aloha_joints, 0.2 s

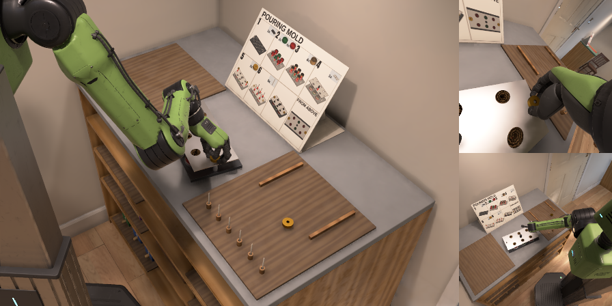R joints -14 33 95 -97 118, 277 -456 67, 0 1 -100, -41 -91 -1, 21, tips 14 28 124, 24 63 125, 6 65 125, -10 41 57. Torso joints 937. Base. Camera -799 -543 1120, 72 3 -69, 6 -100 1
[-0.249, 0.574, 1.663, -1.698, 2.053, 0.22, 0.014, 0.028, 0.124, 0.024, 0.063, 0.125, 0.006, 0.065, 0.125, -0.010, 0.041, 0.057, 0.937, 0.000, 0.000, 0.000]

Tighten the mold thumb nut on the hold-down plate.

[-0.236, 0.569, 1.653, -1.719, 2.072, 0.23, 0.015, 0.025, 0.124, 0.024, 0.064, 0.125, 0.006, 0.065, 0.124, -0.010, 0.041, 0.059, 0.937, 0.000, 0.000, 0.000]
